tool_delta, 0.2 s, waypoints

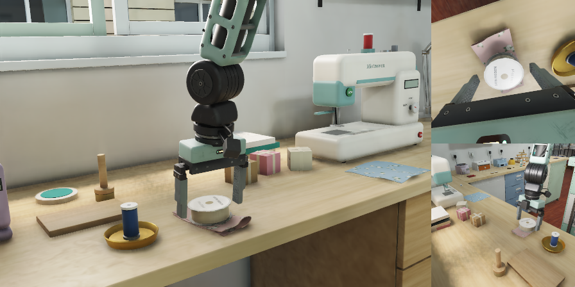R -19 260 757, -8 99 12, -83 0 -55, 109. Camera 293, -1 19 98, 100 4 0

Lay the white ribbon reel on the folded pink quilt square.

R494500464500501500501
